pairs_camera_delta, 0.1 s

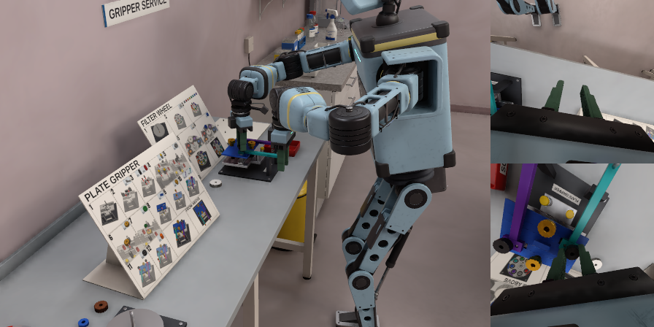R -13 -64 1752, 1 90 43, 34 40 -85, 24. L 115 2 1473, 1 90 44, -33 42 -84, 33. Base. Camera 828, -1 -90 -44

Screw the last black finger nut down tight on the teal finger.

R: position x=+0 y=+0 z=+0 rotation rx=+0.8 ry=+25.8 rz=+12.4 grip=-24 | L: position x=+0 y=+0 z=+0 | base forward=+0 left=+0 turn_left=+0.0
